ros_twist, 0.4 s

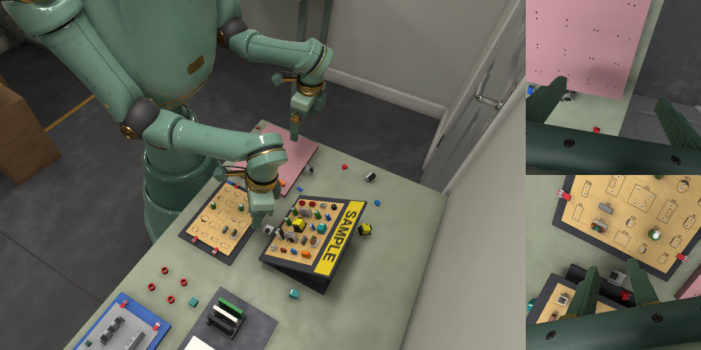R 418 -180 871, -5 -11 -99, -64 77 -5, 35. L 389 135 897, 0 0 -100, 0 100 0, 110. Base. Camera 650 -555 1585, -30 54 -79, 86 51 1

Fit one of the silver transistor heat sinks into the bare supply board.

right_twist: {linear: {x: 0.024, y: 0.015, z: -0.006}, angular: {x: 0.09, y: -0.07, z: -0.64}}
right_gripper: {position: 0.035}
left_twist: {linear: {x: 0.000, y: 0.000, z: 0.000}, angular: {x: 0.00, y: 0.00, z: 0.00}}
left_gripper: {position: 0.110}
cmd_vel: {linear: {x: 0.000, y: 0.000}, angular: {z: 0.000}}
